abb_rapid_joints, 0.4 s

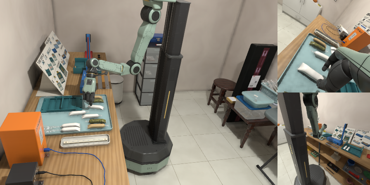R joints -22 10 100 29 -87 -50, 500 293 55, 0 0 -100, 22 98 0, 17, tips 20 31 149, 20 82 150, 8 52 89, -13 48 80. Torso joints 682. Base. Camera 475 1508 836, -21 -84 -50, -98 18 9
MoveAbsJ [-22.3,10.5,99.6,29.4,-87.0,-50.4], vmax, fine, tool0;
g_MoveTo 16.7;
Set_thumb [19.6,31.2,148.8];
Set_index [20.2,81.8,149.8];
Set_middle [7.6,52.1,89.0];
Set_ring [-13.4,48.4,79.5];
Set_torso [682.2];
Set_base [0.0,0.0,0.0];

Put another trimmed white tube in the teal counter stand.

MoveAbsJ [-22.1,9.9,97.7,29.7,-84.7,-51.9], vmax, fine, tool0;
g_MoveTo 16.2;
Set_thumb [19.5,30.9,148.1];
Set_index [20.2,82.0,150.3];
Set_middle [7.4,52.2,89.3];
Set_ring [-13.4,48.4,79.6];
